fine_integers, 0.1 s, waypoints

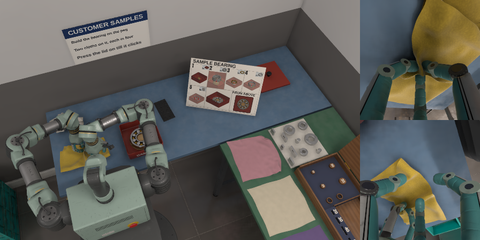R 380 13 86, -1 0 -100, -49 87 1, 51, tips 0 -33 146, 29 17 147, -29 17 146. L 484 92 17, -22 0 -97, -49 -86 11, 4, tips 0 11 143, 8 -4 143, -9 -4 143. Base. Camera -441 -119 1560, 50 -19 -84, -35 -94 1
38011,1341,8575,7904,-30276,-60,5079,0,-3337,14648,2888,1661,14660,-2911,1657,14633,48447,9188,1749,29622,-7984,-3383,379,0,1113,14344,787,-435,14329,-858,-423,14311,0,0,0

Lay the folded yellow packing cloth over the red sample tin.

38440,3884,7852,7919,-30296,-88,5124,0,-3331,14640,2924,1694,14643,-2948,1666,14641,48374,9141,1692,29236,-7884,-4655,0,0,-66,13708,-906,558,13127,836,453,13187,-4,39,13
